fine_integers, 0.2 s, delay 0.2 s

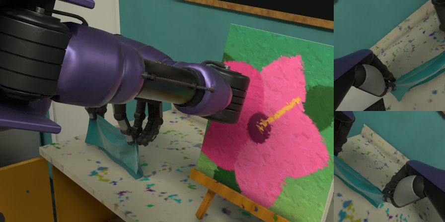R 586 194 138, 0 0 -100, 100 -1 0, 0, tips 26 69 218, 38 91 221, 7 89 219, -22 88 213, -48 92 191. L 609 471 127, 0 0 -100, -100 2 0, 0, tips 26 -68 218, 37 -91 221, 7 -87 219, -22 -88 213, -48 -91 191. Camera -277 -1143 824, 56 75 -36, 80 -60 -2
58617,19423,13778,-22324,-22071,-7,0,2627,6904,21824,3794,9115,22073,699,8884,21887,-2206,8832,21286,-4842,9157,19112,60869,47136,12720,22009,-22400,27,0,2556,-6819,21848,3704,-9078,22069,679,-8748,21881,-2204,-8812,21266,-4767,-9123,19125

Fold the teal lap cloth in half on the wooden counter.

57817,18901,13412,-22330,-22071,-12,0,2709,8451,21342,3636,7939,21661,769,8577,21731,-2206,8907,21286,-4841,9233,19112,60547,46581,12466,22023,-22405,27,0,2750,-8460,21356,3581,-7955,21733,713,-8426,21712,-2205,-8808,21268,-4766,-9120,19126
